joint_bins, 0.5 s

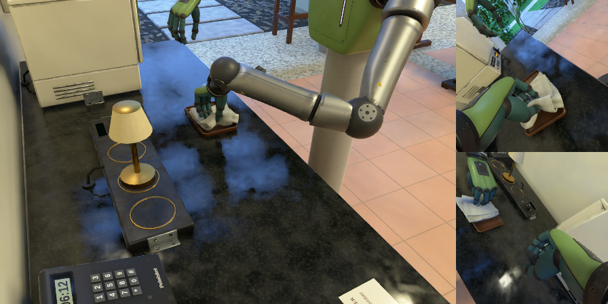R joints 68 72 -67 126 67 -63 31, 472 -243 170, -1 0 -100, 90 43 -1, 31, tips 15 24 124, 21 69 125, 4 70 125, -12 69 121, -28 72 109. L joints 43 27 -47 92 79 -77 -49, 499 44 37, -1 -7 -100, 6 100 -7, 3, tips 19 -37 124, 29 -55 126, 4 -55 126, -12 -48 121, -27 -49 109. Camera 869 924 600, -34 -73 -59, -91 42 1

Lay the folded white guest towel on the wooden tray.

128 128 128 128 128 128 128 83 128 128 128 128 128 128 128 128 128 128 128 128 128 128 128 129 125 127 125 127 129 128 0 128 128 128 128 128 128 128 128 128 128 128 128 128 128 128
